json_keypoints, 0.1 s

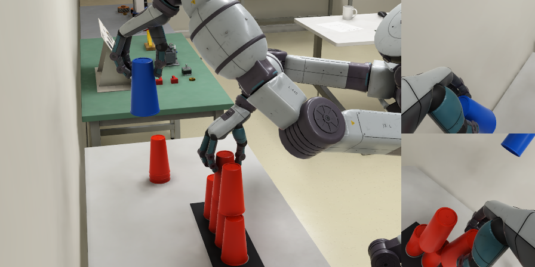R 710 186 245, 1 0 -100, 92 40 1, 51, tips 23 18 154, 30 90 154, 6 90 155. L 908 301 558, 0 0 -100, -99 14 0, 51, tips 21 -20 153, 30 -91 154, 6 -91 154. Base. Camera 657 1653 964, 7 -92 -39, -100 -7 -2
{"right": {"points": [709.4, 185.7, 365.5, 677.6, 171.9, 245.3, 742.7, 200.0, 245.7], "thumb": [22.6, 18.3, 153.6], "index": [30.2, 89.5, 154.4], "middle": [5.9, 89.8, 154.7]}, "left": {"points": [908.5, 301.3, 677.9, 873.5, 306.1, 557.9, 943.4, 296.3, 557.9], "thumb": [21.0, -20.3, 153.4], "index": [29.8, -91.4, 154.4], "middle": [5.8, -91.2, 154.3]}, "base": [0.0, 0.0, 0.000]}

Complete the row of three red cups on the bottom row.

{"right": {"points": [709.4, 185.7, 365.5, 676.9, 171.6, 245.2, 743.5, 200.4, 245.8], "thumb": [22.6, 17.3, 153.6], "index": [30.3, 90.7, 154.4], "middle": [5.9, 90.8, 154.7]}, "left": {"points": [908.6, 301.3, 678.0, 880.8, 305.0, 558.0, 936.2, 297.3, 557.9], "thumb": [21.4, -26.1, 153.0], "index": [29.7, -89.4, 154.1], "middle": [5.8, -88.6, 153.6]}, "base": [0.1, -0.2, 0.000]}
